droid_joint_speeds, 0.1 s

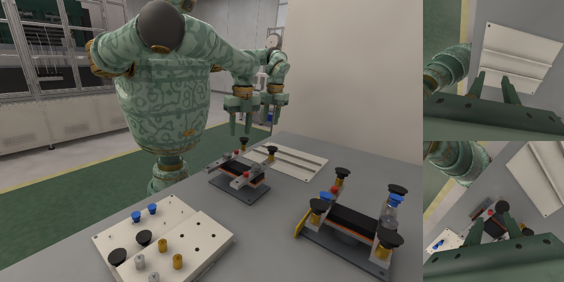R joints 109 6 -106 102 -106 87 -82, 376 37 162, 0 1 -100, 50 86 1, 44. L joints 106 65 -107 129 118 -98 4, 366 272 150, 0 0 -100, 100 1 0, 37. Torso joints 365. Base. Camera 754 -508 393, -63 67 -38, 72 69 2

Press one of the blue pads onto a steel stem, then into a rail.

[0.01, 0.64, -0.19, 0.64, -0.18, -0.15, 0.18, 0.60, 0.00, 0.02, 0.00, 0.01, -0.01, 0.00, -0.02, 0.67, 0.000, 0.000, 0.000, 0.00]
